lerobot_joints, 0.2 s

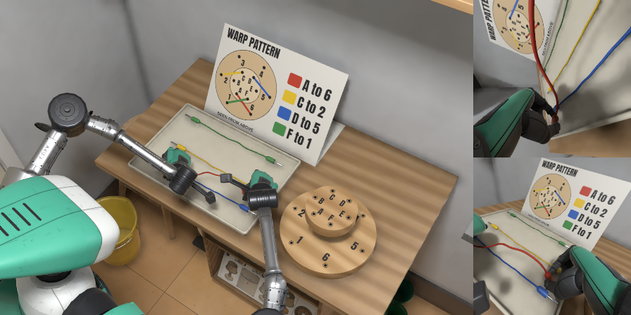R joints 100 41 -88 93 -94 48 -145, 608 -31 68, -15 35 -93, 91 41 0, 2, tips 15 35 124, 16 60 125, 7 45 63, -10 43 56, -22 42 51. L joints 123 27 -120 106 69 -107 87, 507 198 48, -28 58 -76, -90 -44 0, 3, tips 15 -33 124, 16 -58 126, 7 -45 63, -10 -43 56, -22 -42 51. Torso joints 152. Base. Camera 60 -647 1356, 38 45 -80, 72 -69 -5
{"right_j1.pos": 100.4, "right_j2.pos": 41.1, "right_j3.pos": -87.5, "right_j4.pos": 92.5, "right_j5.pos": -93.8, "right_j6.pos": 47.6, "right_j7.pos": -144.8, "right_grip.pos": 2, "right_thumb_x.pos": 15.3, "right_thumb_y.pos": 35.2, "right_thumb_z.pos": 124.1, "right_index_x.pos": 15.8, "right_index_y.pos": 59.5, "right_index_z.pos": 125.2, "right_middle_x.pos": 6.6, "right_middle_y.pos": 45.1, "right_middle_z.pos": 62.8, "right_ring_x.pos": -9.9, "right_ring_y.pos": 42.9, "right_ring_z.pos": 55.8, "right_little_x.pos": -21.8, "right_little_y.pos": 42.0, "right_little_z.pos": 50.5, "left_j1.pos": 123.3, "left_j2.pos": 26.5, "left_j3.pos": -119.6, "left_j4.pos": 105.8, "left_j5.pos": 68.8, "left_j6.pos": -107.4, "left_j7.pos": 86.7, "left_grip.pos": 3, "left_thumb_x.pos": 15.0, "left_thumb_y.pos": -33.4, "left_thumb_z.pos": 123.9, "left_index_x.pos": 15.7, "left_index_y.pos": -58.4, "left_index_z.pos": 125.6, "left_middle_x.pos": 6.6, "left_middle_y.pos": -45.0, "left_middle_z.pos": 62.7, "left_ring_x.pos": -10.0, "left_ring_y.pos": -43.0, "left_ring_z.pos": 55.9, "left_little_x.pos": -21.9, "left_little_y.pos": -41.7, "left_little_z.pos": 51.0, "t1.pos": 152.4, "forward.pos": 0.0, "left.pos": 0.0, "turn_left.pos": 0.0}

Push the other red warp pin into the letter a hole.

{"right_j1.pos": 100.5, "right_j2.pos": 41.2, "right_j3.pos": -87.5, "right_j4.pos": 92.7, "right_j5.pos": -93.8, "right_j6.pos": 47.8, "right_j7.pos": -144.6, "right_grip.pos": 0, "right_thumb_x.pos": 16.1, "right_thumb_y.pos": 47.1, "right_thumb_z.pos": 120.2, "right_index_x.pos": 17.7, "right_index_y.pos": 47.3, "right_index_z.pos": 121.1, "right_middle_x.pos": 6.6, "right_middle_y.pos": 45.2, "right_middle_z.pos": 62.8, "right_ring_x.pos": -10.1, "right_ring_y.pos": 43.1, "right_ring_z.pos": 55.8, "right_little_x.pos": -21.4, "right_little_y.pos": 42.1, "right_little_z.pos": 50.4, "left_j1.pos": 124.4, "left_j2.pos": 26.5, "left_j3.pos": -119.7, "left_j4.pos": 106.1, "left_j5.pos": 69.6, "left_j6.pos": -107.5, "left_j7.pos": 86.6, "left_grip.pos": 0, "left_thumb_x.pos": 16.0, "left_thumb_y.pos": -42.6, "left_thumb_z.pos": 121.3, "left_index_x.pos": 17.2, "left_index_y.pos": -49.3, "left_index_z.pos": 122.6, "left_middle_x.pos": 6.6, "left_middle_y.pos": -45.1, "left_middle_z.pos": 62.7, "left_ring_x.pos": -10.2, "left_ring_y.pos": -43.3, "left_ring_z.pos": 55.8, "left_little_x.pos": -21.6, "left_little_y.pos": -41.7, "left_little_z.pos": 51.0, "t1.pos": 151.5, "forward.pos": 0.1, "left.pos": 0.0, "turn_left.pos": 0.0}
